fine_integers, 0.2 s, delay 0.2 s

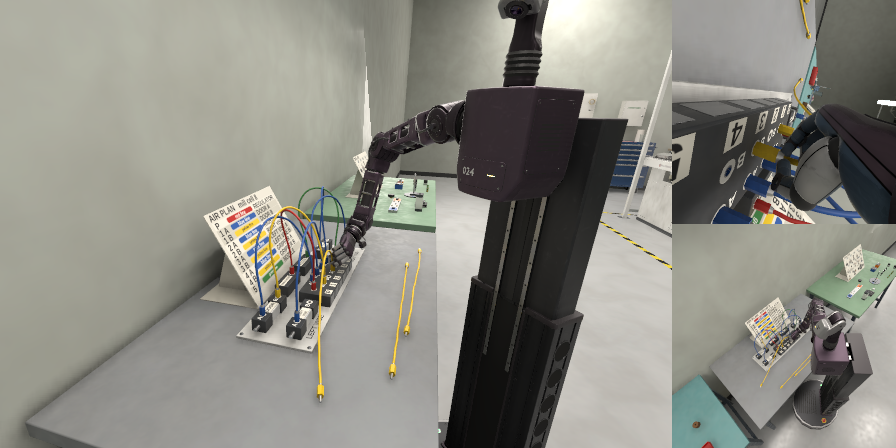R 292 -394 71, 82 -14 -55, 17 98 0, 0, tips 13 33 90, 15 47 92, 5 38 53, -9 36 47, -19 35 43. Base. Camera 704 527 541, -40 -86 -31, -91 42 2
29229,-39427,7141,1886,21453,-986,0,1298,3317,8966,1546,4690,9161,500,3787,5262,-901,3643,4667,-1896,3533,4283,0,0,0

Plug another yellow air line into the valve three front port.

28899,-39630,7187,1857,21577,-1040,0,1452,3068,8876,1544,4789,8927,500,3622,5833,-800,3392,5229,-1796,3333,4683,-2,-3,0
